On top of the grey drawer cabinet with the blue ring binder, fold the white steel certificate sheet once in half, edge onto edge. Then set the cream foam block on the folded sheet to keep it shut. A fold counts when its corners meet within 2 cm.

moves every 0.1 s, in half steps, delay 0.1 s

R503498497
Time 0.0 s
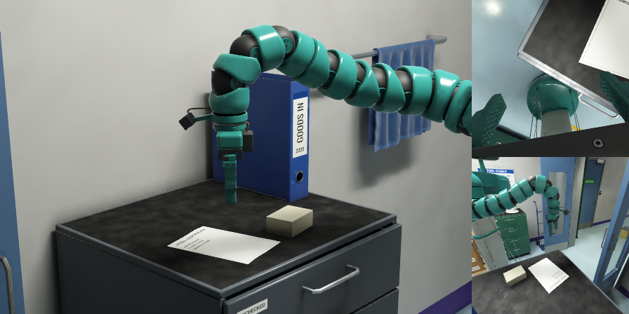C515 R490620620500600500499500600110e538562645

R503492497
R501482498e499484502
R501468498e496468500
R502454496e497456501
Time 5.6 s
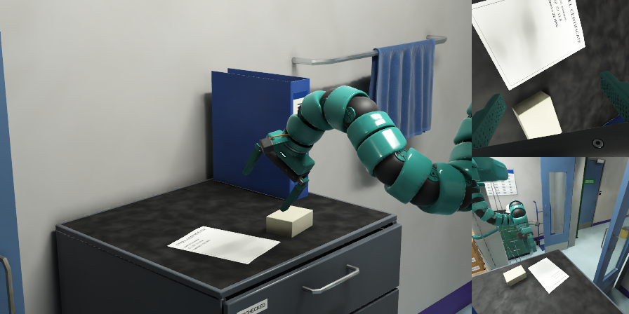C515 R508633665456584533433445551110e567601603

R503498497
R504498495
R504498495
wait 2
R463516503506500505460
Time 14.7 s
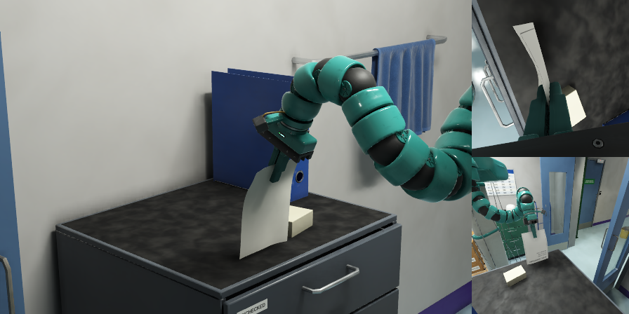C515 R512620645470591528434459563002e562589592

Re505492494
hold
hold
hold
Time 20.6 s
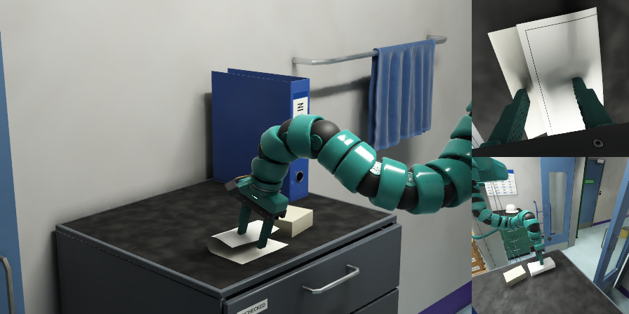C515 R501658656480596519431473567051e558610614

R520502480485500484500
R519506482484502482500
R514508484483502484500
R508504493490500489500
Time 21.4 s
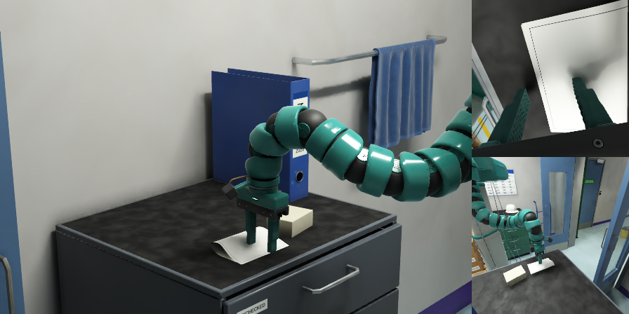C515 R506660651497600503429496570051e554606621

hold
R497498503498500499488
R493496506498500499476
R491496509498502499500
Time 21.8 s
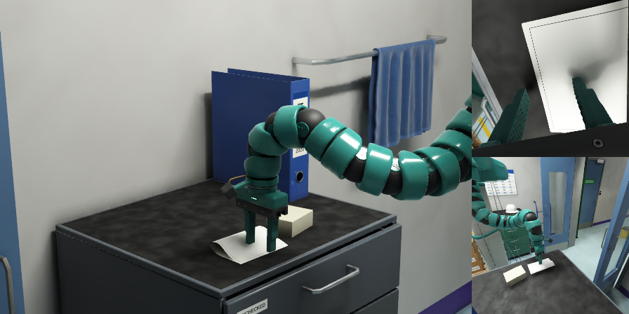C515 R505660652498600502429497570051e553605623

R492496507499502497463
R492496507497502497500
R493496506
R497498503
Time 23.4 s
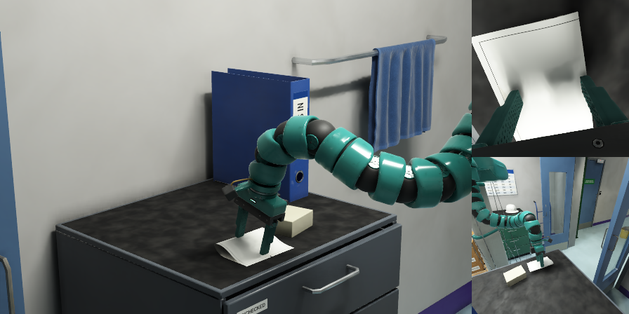C515 R500661656482597518432475569069e557609616

R491504511
R491502511500500500500
R493506506493500492500
R497512503481500483500
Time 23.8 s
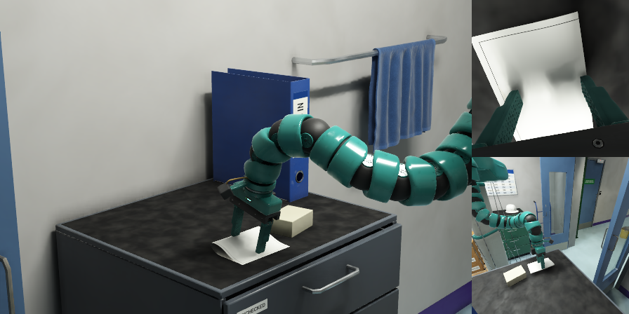C515 R498661658483597517432476570069e556608618

R499516502475500478500
R502516501477500478500
R507512499485500484500
hold
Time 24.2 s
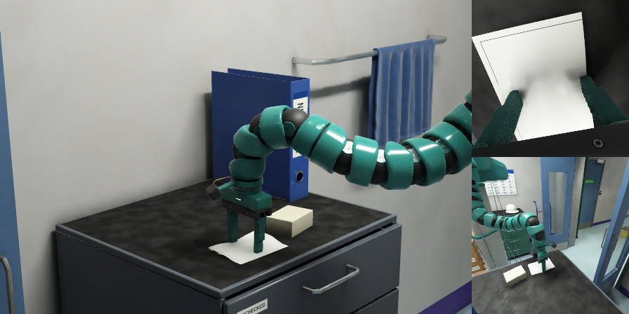C515 R497664659499600501430499571069e548604636

hold
hold
R503480497505500504500
R504454495508500510500
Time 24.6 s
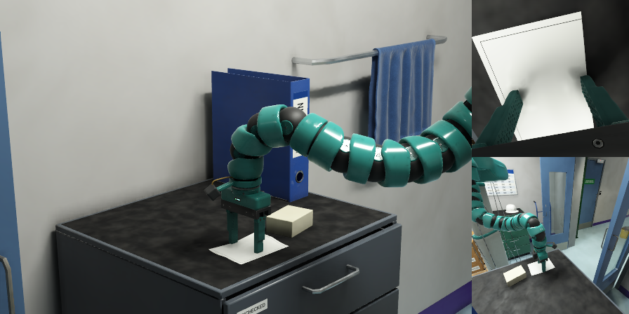C515 R498662659499600502430498571069e548604634

R504440495514500513500
R505436498516500514500
R505428504518500515500
R509422513518500515529
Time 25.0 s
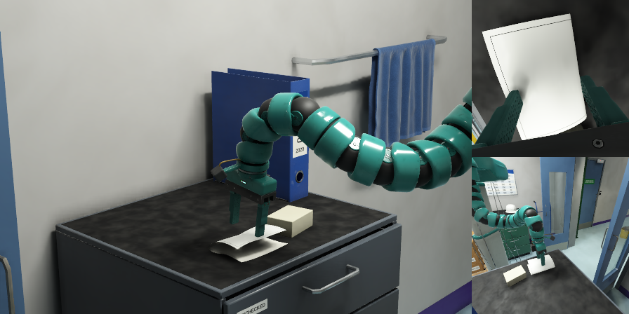C515 R498651659489599510431485571069e550601625

R527434532517498516500
R545452551517494516500
R562474568515490511500
R567488579510486507500
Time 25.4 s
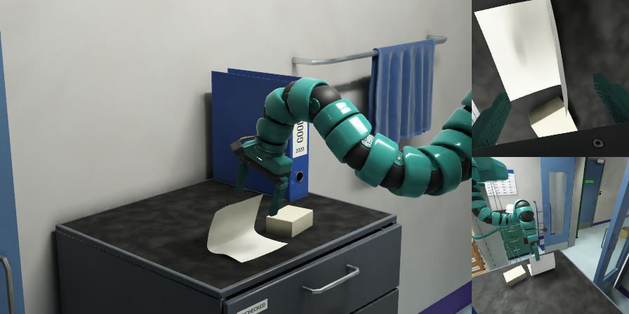C515 R507639669476595522431468565098e556598617

R572496583506482505500
R571496585504480502500e516486542
R571496585504480502500e511478553
R566496578502482501500
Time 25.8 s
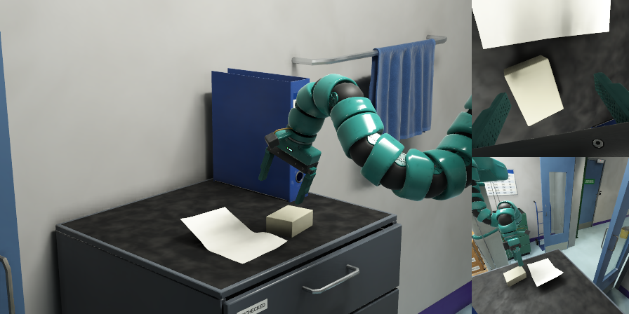C515 R521639687470593520424464554098e559597626

R542496548502490501500
R517498516501496498500
R503498499
hold
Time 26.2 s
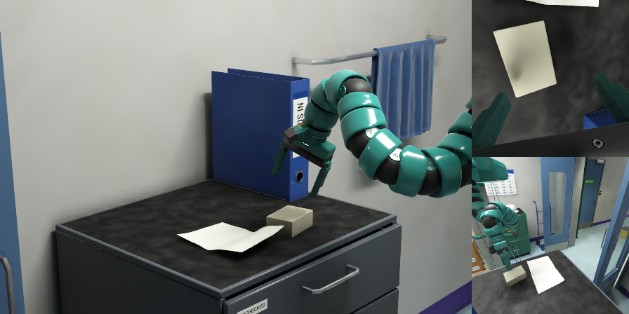C515 R527639694470593519421464550098e559598632

hold
hold
hold
R504524495495502491500
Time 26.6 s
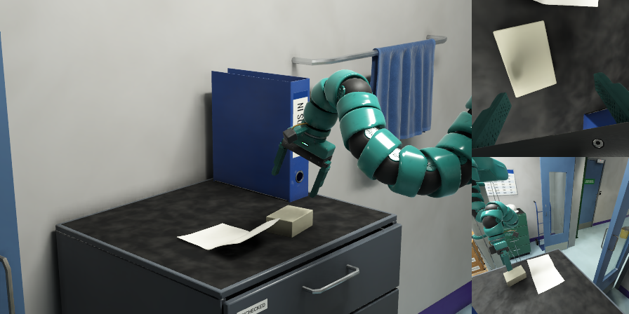C515 R526638694470593519421464550098e559598632

R507548494488504483500
R509556495485504480500
R510554493487504481500
R507548494489502482500
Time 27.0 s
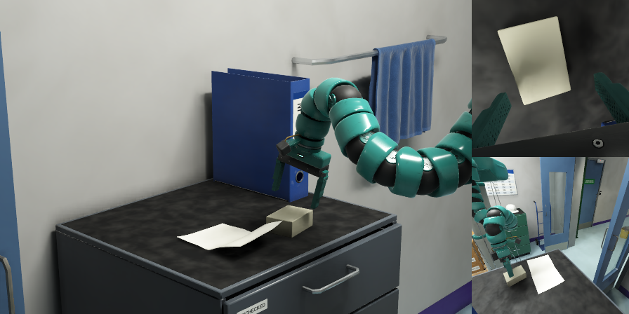C515 R527650693484598511419480555098e558603638

R506540496490500484500
R503536499489500486500
R501534498489500486500
R501520498
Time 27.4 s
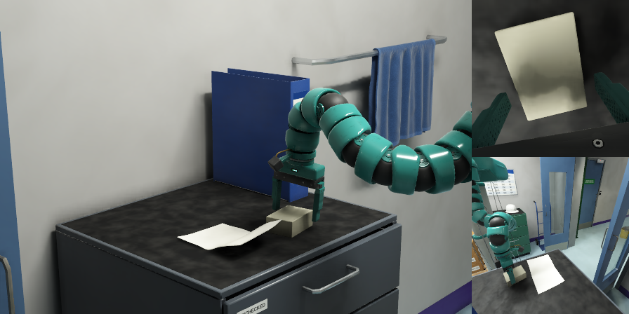C515 R528659693496600503417495556098e557604644

R503506499499500497500
hold
R503496497500500500497
R502498496500500500496
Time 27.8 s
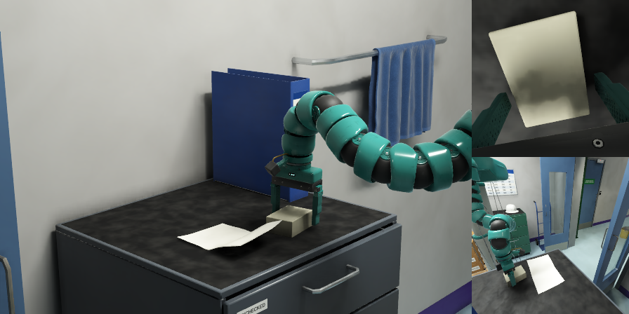C515 R528660693497600502417496556098e557605645

R501498498
hold
hold
R503498499499500502497
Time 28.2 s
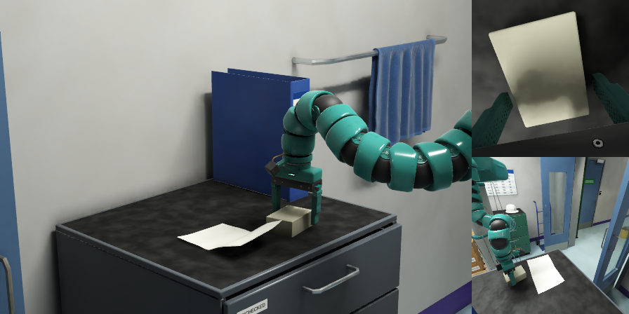C515 R528660693497600502417497556094e557604645

hold
R503498497500500500497
hold
R501498498500500500497
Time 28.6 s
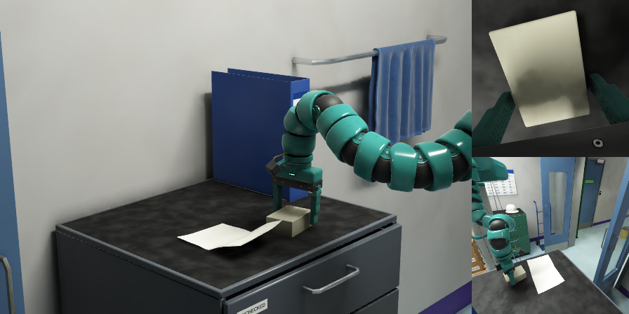C515 R528660693497600502417497556088e557604645

hold
R503498499502500501497
hold
R502498496500500500497
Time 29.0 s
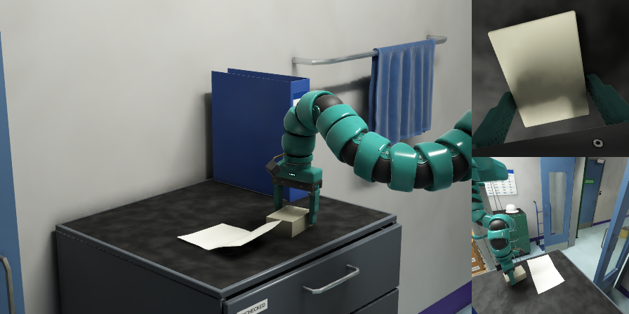C515 R528660693497600502417496556082e557605645

hold
R503498499500500500497
hold
R503498497500500500497
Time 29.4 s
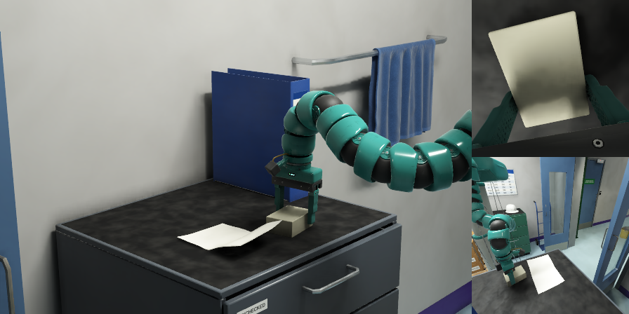C515 R528660693497600502417496556076e557605645

hold
R501498498500500500497
hold
R503498499500500500497
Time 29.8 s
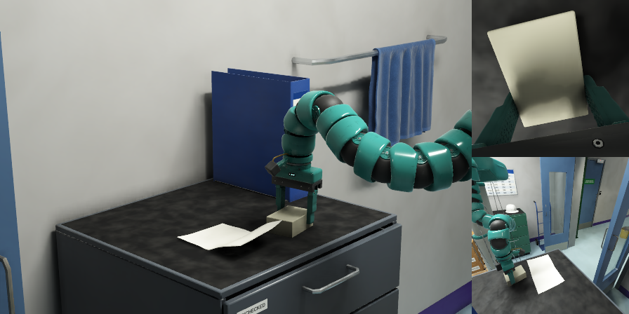C515 R527660693497600502417497556070e557605645

hold
R503498497502500501497
hold
R502498496500500500497
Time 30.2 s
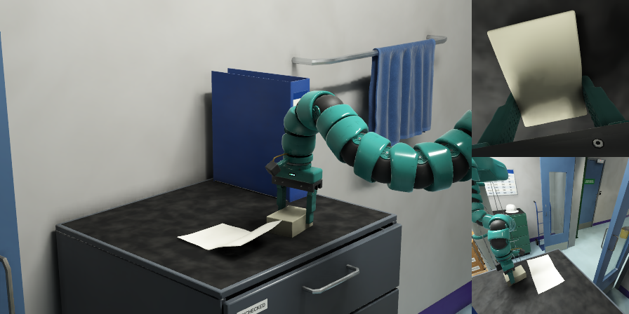C515 R528660693497600503417496556065e557605645

hold
hold
hold
hold
R513490486501504503500
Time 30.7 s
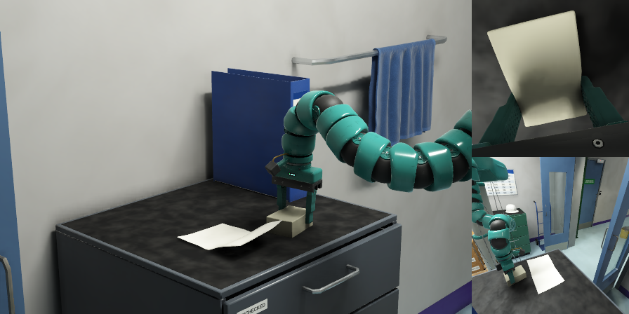C515 R528660693497600502417496556063e557604645

R528484473503506503500
R545488448501514503500
R556496429500520500500
R542502418501522498497
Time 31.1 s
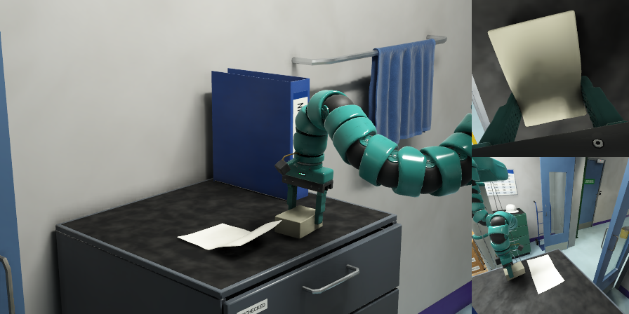C515 R536658683495600503423494564063e560604632

R518502418499522497496
R497504424497520497508
R482504433497514497497
R469502448499510497500
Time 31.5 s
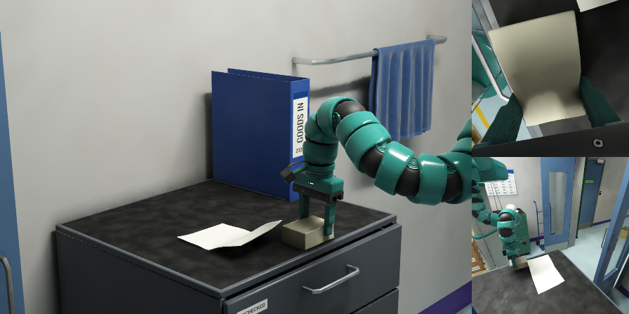C515 R537659669497600503432496573061e563603621

R457498463500508500500
R452494480501506503496
R451488491503502503500
R456474511506500507500
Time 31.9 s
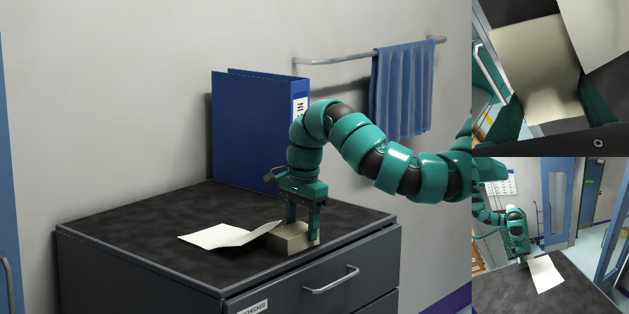C515 R526658663497600504436495576058e561602617

R460462526508500510500
R463452534510500511500
R464448536509500509500
R465446539508500506500
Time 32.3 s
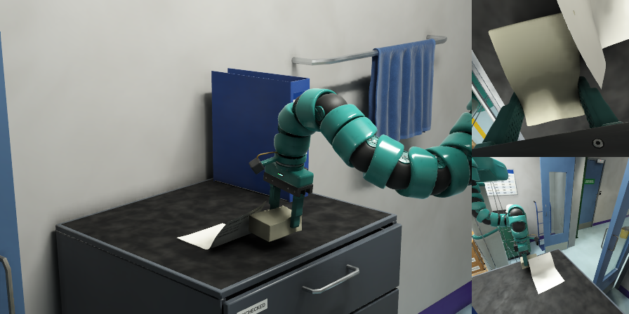C515 R517649670491599511436486576058e556599621

R463448538
R455462532
R445480525496498498500
R432496513493496497500
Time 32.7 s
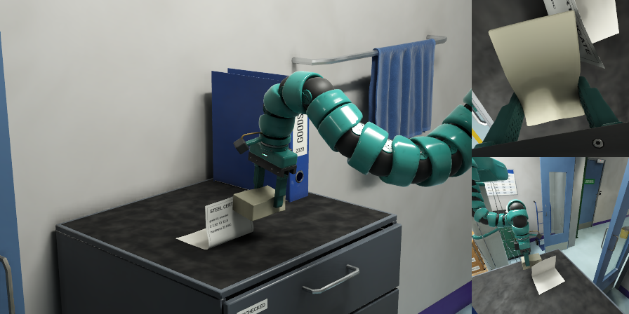C515 R507642677491599512436485575058e550593633

R428508503493494497500
R430520495495492498500
R433526492495492498500
R447538500493494497500
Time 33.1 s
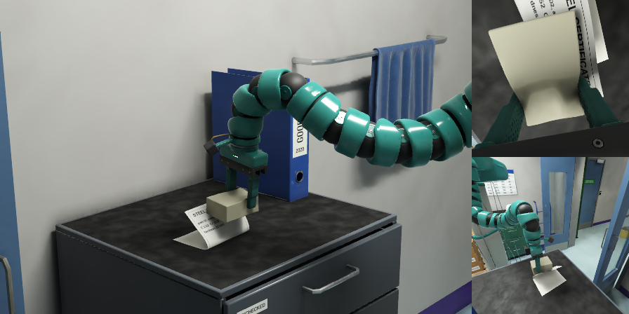C515 R493645677494600508432490573058e546592646

R460544510493496497500
R472544514494498499500e487496573
R482540510495500502500e492494560
R495534506e499498541
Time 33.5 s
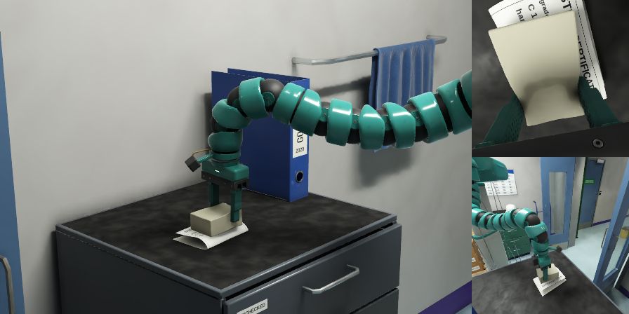C515 R485655680498600504431496572058e540591665

R498528499e503502523
R500514496499500502500e500502511
hold
hold
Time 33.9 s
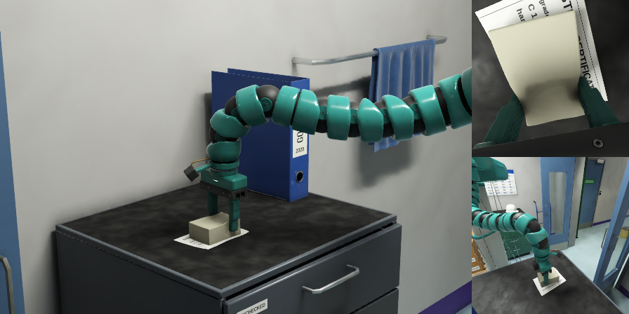C515 R485659680498600503431496572058e541591668

hold
R503498499500500500534
hold
hold
hold
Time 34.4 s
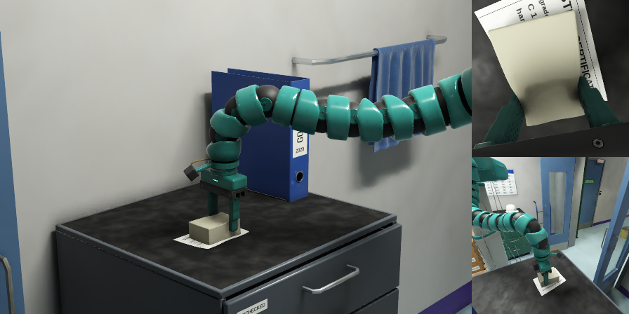C515 R485659681498600502431497572073e541591668

hold
hold
R501486498505500504500
R501464498511500509500e514500469
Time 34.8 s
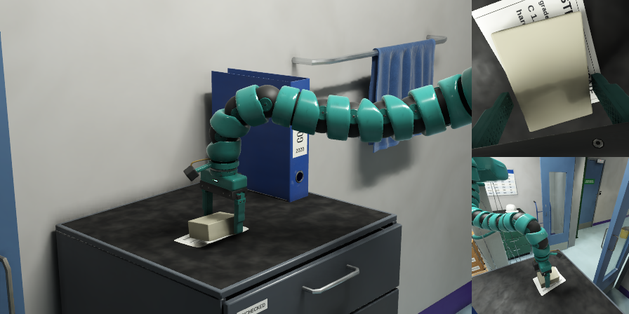C515 R484658681497600504431495572092e541591667

R502446496515500516500e520506441
R502440495517498516500e518512416
R504438495520500518500e512512400
R508440493522500519500e509512392
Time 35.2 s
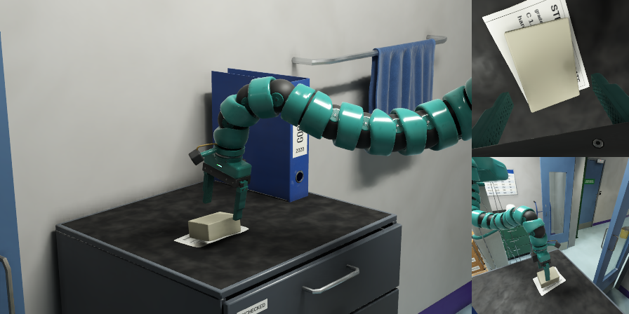C515 R484648680486598513431481570092e545592656

R514440489522500519500e508514391
R517438488522502519500e506518400
R514450489519502515500e505516426
R507472494512500508500e502510466
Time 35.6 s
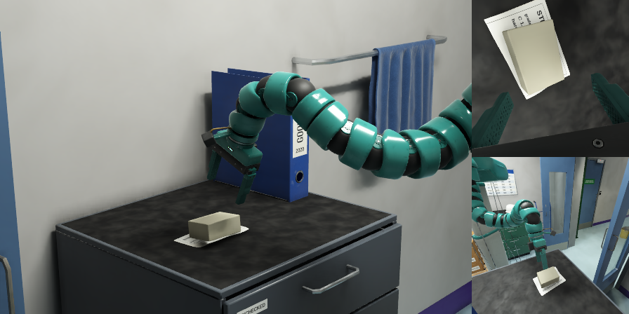C515 R487634679471591528437459566092e548595630

R503490497
hold
hold
hold
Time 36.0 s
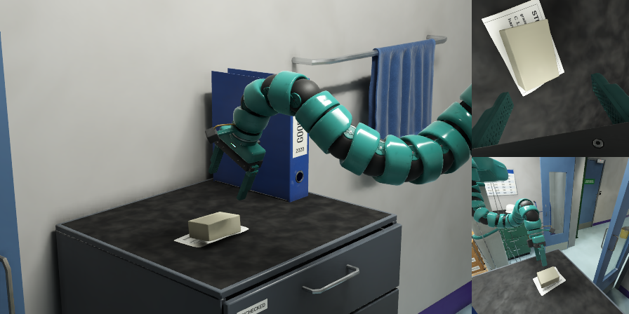C515 R487634679470591530437458565092e548596629

R502496496
R502496496
hold
hold
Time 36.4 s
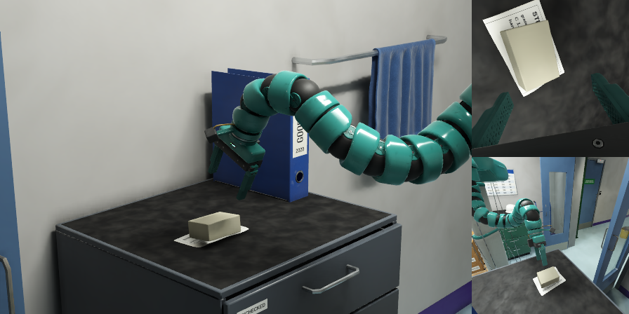C515 R487633678470591530437458565092e547595628

hold
hold
hold
hold
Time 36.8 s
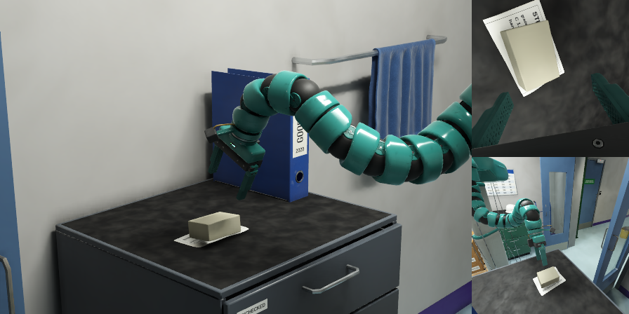C515 R487633678470591530437458565092e547595628

hold
hold
hold
hold
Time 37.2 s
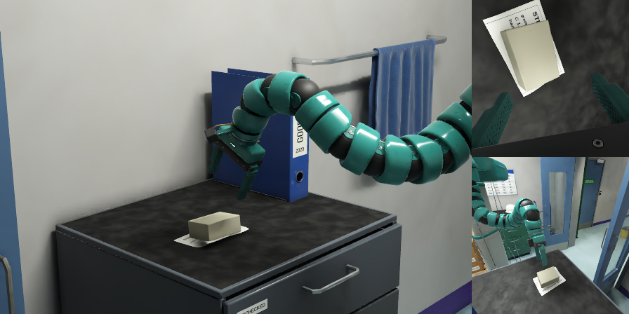C515 R487633678470591530437458565092e547595628

done
